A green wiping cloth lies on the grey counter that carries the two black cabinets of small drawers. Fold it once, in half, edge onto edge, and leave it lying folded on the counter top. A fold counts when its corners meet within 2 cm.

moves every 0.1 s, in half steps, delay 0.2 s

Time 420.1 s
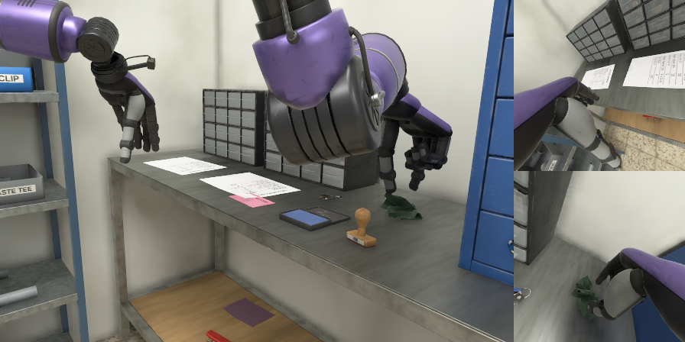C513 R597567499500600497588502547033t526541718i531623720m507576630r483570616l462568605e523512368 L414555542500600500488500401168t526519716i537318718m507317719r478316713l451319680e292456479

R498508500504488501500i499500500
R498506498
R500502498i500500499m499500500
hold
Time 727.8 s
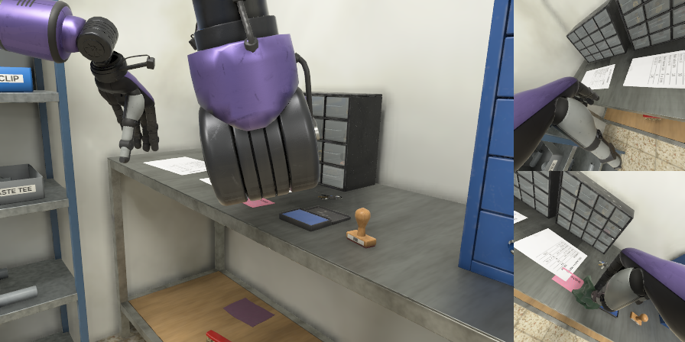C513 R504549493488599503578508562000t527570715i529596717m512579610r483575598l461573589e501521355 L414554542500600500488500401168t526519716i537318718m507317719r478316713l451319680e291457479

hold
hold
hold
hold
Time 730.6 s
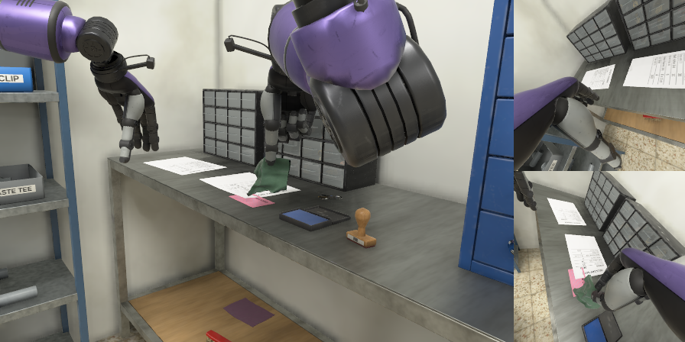C513 R512551505489599491514511598000t527570715i529596717m512579610r483575598l461573589e534508360 L414554542500600500488500401168t526519716i537318718m507317719r478316713l451319680e291457479

R505500505504488503500
R506498503504492503500
R502498500504496501500
hold
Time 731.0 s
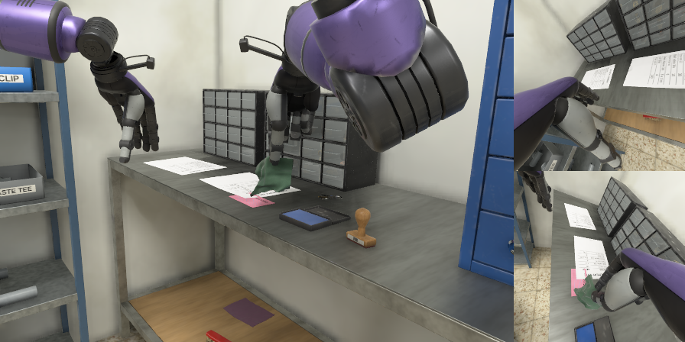C513 R514551507490599489498511599000t527570715i529596717m512579610r483575598l461573589e540505362 L414554542500600500488500401168t526519716i537318718m507317719r478316713l451319680e291457479

hold
hold
hold
hold
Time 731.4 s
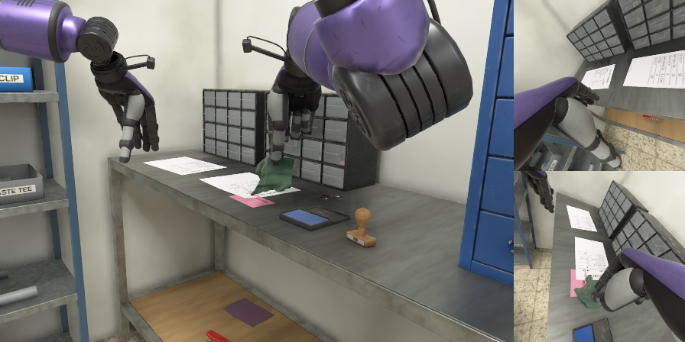C513 R514551507490599491496509600000t527570715i529596717m512579610r483575598l461573589e541504362 L414554542500600500488500401168t526519716i537318718m507317719r478316713l451319680e291457479

hold
R495500491500508500500
R488500486502518500500
R477500479502526500500
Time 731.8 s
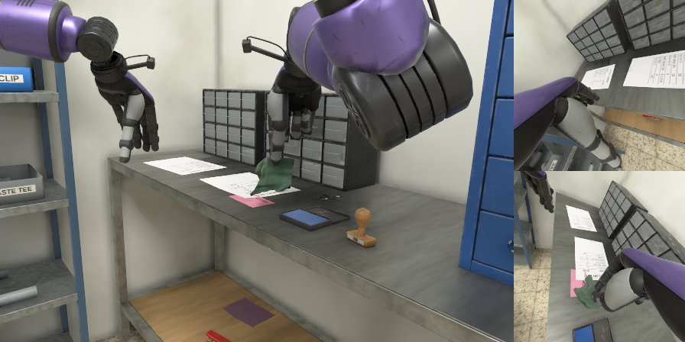C513 R514551507489599491499509600000t527570715i529596717m512579610r483575598l461573589e540505361 L414554542500600500488500401168t526519716i537318718m507317719r478316713l451319680e291457479

R468500471500530500500
R460500466498534498500
R453500461498536498500
R447500458498536498500
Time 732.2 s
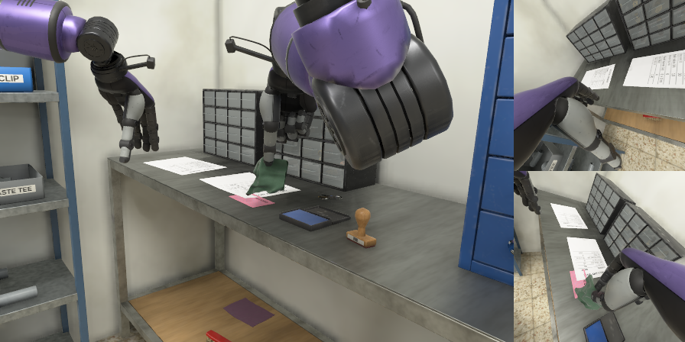C513 R509551502487599495521508597000t527570715i529596717m512579610r483575598l461573589e530511355 L414554542500600500488500401168t526519716i537318718m507317719r478316713l451319680e291457479

R442502453496534497500
R438502451494534499500
R436502451494534499500
R438502453496532499500
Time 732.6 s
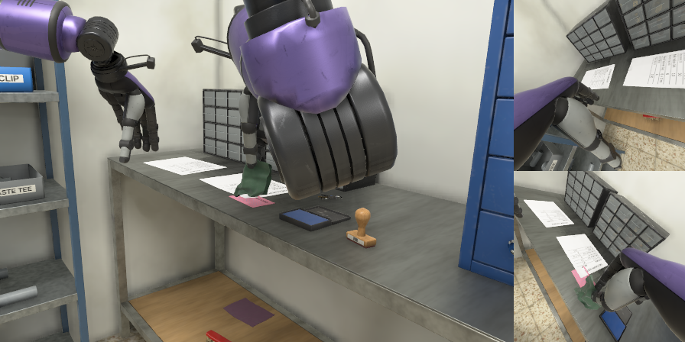C513 R499551495486599500544507589000t527570715i529596717m512579610r483575598l461573589e518517349 L414554542500600500488500401168t526519716i537318718m507317719r478316713l451319680e291457479

R440506453494530497500e433518519
R444512456494526499500e472508526
R451518461494522499500e488504527
R460524468494516501500e483504524
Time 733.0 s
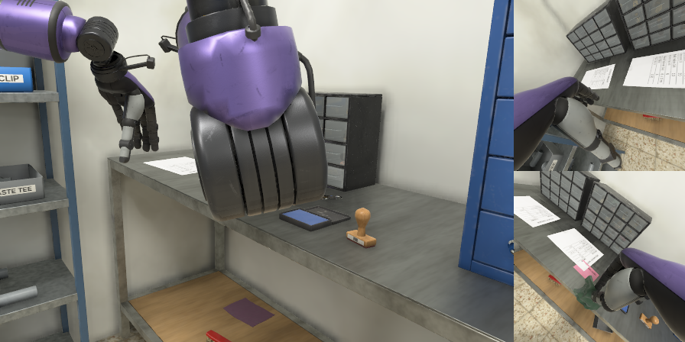C513 R487552485486599503566506575000t527570715i529596717m512579610r483575598l461573589e501521343 L414554542500600500488500401168t526519716i537318718m507317719r478316713l451319680e291457479

R465530473494512501500e489502523
R471534476496506501500e497502520
R478538481
R486538486
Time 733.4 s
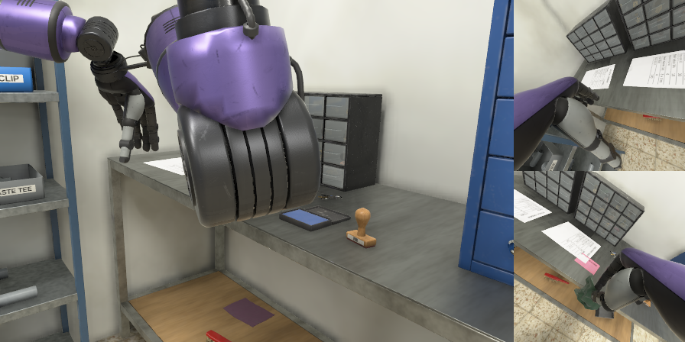C513 R479557479488599504575507566000t527570715i529596717m512579610r483575598l461573589e498522340 L414554542500600500488500401168t526519716i537318718m507317719r478316713l451319680e291457479

R491536491
R495532495
R500526498
R506520501500500502500
